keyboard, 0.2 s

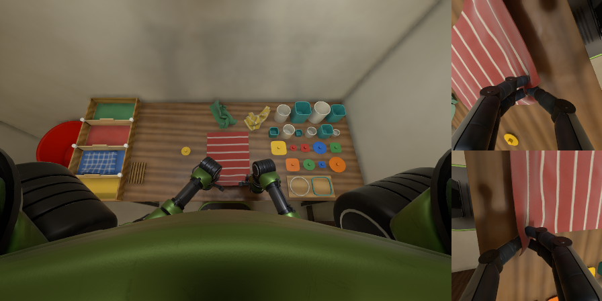R 121 948 190, -17 95 26, -8 -28 96, 0, tips 0 -5 146, 12 5 148, -12 6 148. L -63 950 202, 17 95 26, -54 31 -78, 0, tips 0 7 147, 12 -6 148, -12 -7 148. Base. Head 0 69. Camera 1015, 0 93 36, 100 0 0

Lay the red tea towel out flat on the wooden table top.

R> f4 s5 k1 L> a1 f4 s5 k1 e1 j1
